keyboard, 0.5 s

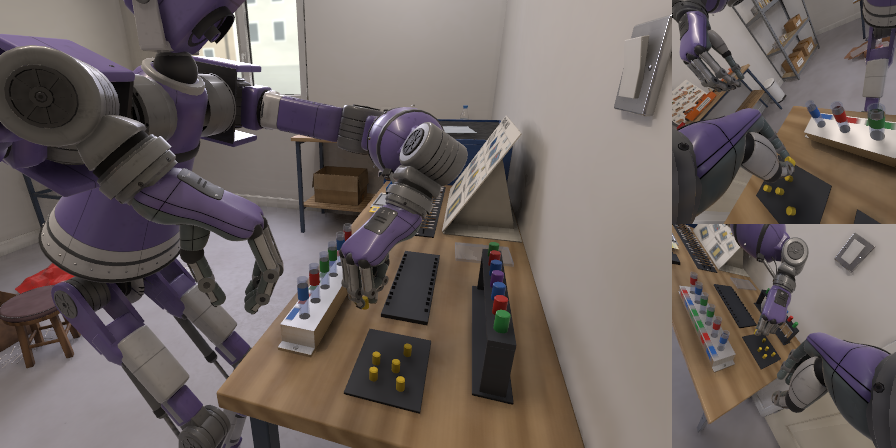R -110 206 332, 0 100 0, 98 0 19, 19, tips 15 30 125, 21 64 125, 4 64 125, -12 64 122. L 39 297 456, 1 100 0, 82 -1 57, 0, tips 15 -37 124, 16 -58 125, 7 -44 70, -10 -40 62. Base. Camera 1190, -1 37 93, 100 2 0

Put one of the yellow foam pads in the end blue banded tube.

L> a87 r46 w28 q5 middle 0 0 -4 ring 0 -1 -3
